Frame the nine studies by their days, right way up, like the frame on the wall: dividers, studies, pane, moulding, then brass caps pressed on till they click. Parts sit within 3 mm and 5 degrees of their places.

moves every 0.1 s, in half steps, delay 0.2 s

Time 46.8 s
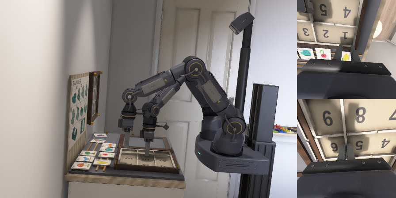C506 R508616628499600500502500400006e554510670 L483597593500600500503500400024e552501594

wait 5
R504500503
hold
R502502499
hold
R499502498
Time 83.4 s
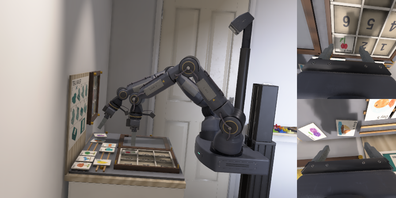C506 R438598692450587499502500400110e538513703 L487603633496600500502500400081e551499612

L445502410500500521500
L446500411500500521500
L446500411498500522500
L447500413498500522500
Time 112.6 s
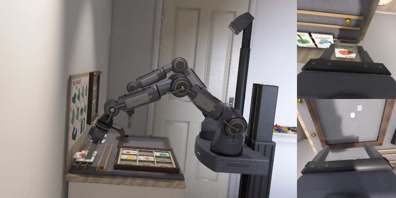C506 R480597708500600500502500400110e549500714 L447604579464593500502500400076e541515589

L612500547501500493500
L611500546501500493500
L612500547501500493500
L614498548499500494500
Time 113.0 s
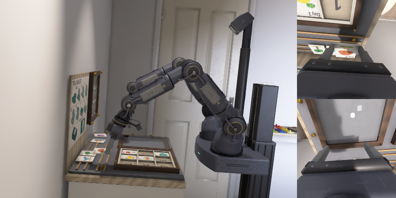C506 R480597708500600500502500400110e549500714 L468602588468595500502500400076e553500593

L612498547499500494500
L612500547501500493500
L612500547501500493500
L611498546501500493500
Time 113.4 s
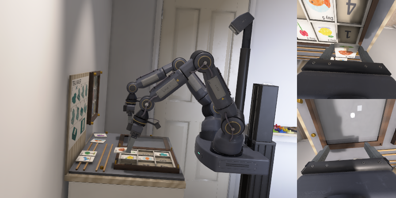C506 R480597708500600500502500400110e549500714 L488602597471596499502500400076e563492596

L609498547501500493500
L609500547
L608500545499500494500
L601506542499500494500
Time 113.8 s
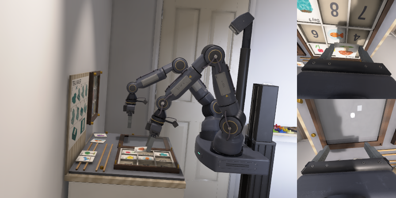C506 R480597708500600500502500400110e549500714 L511602607475597500502500400076e575485600

L584518535500500496500
L558530525500500496500
L527536512
L508530502
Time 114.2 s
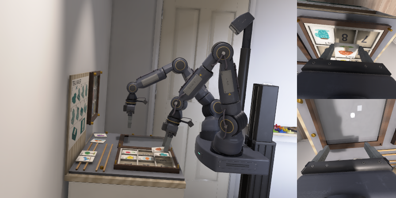C506 R480597708500600500502500400110e549501714 L532605617478598499502500400076e584481605

L502514499
hold
hold
hold
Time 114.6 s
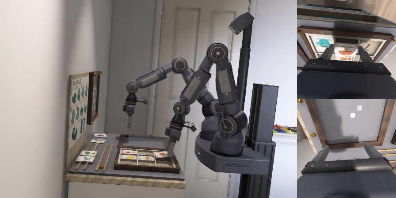C506 R480597708500600500502500400110e549500714 L534610617480598499502499400076e580482608

L503504501502500499500
L503510501
L504518500
L503522501
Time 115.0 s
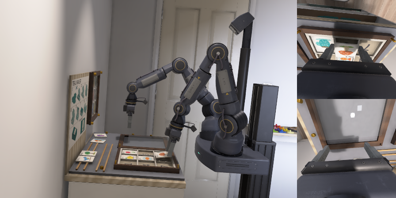C506 R480597708500600500502500400110e549500714 L534610618480598500502500400076e580482608

L503518501
L502512499
hold
hold
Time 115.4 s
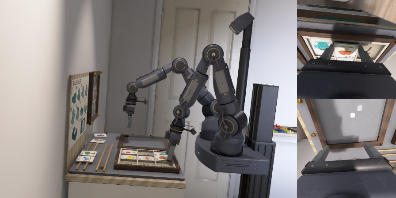C506 R480597708500600500502500400110e549500714 L534614618480598500502500400076e575484610

hold
L503498501500498500510
L502498499500498500505
L502500499500500500500
hold
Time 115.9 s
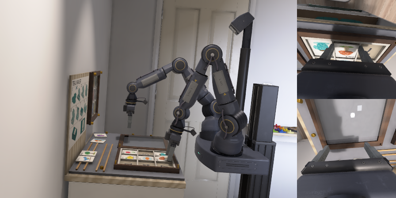C506 R480597708500600500502500400110e549500714 L534615618480598500502500400076e574484611

R490500506499498503476 L501490502
R470504517499494510500 L503474501
R441510531497490515500 L502462499
R415514545497486523500 L503456498
